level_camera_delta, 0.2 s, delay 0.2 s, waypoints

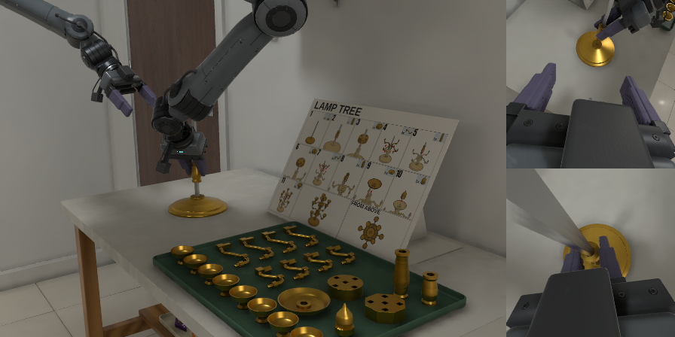R -147 348 1375, 19 74 64, 96 0 -29, 25. L -298 211 1509, 63 64 -43, -57 0 -82, 94. Base. Camera 450, -1 25 97, 100 2 0

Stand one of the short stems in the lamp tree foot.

R500510500500500500475 L500500500501499500500 B500501500
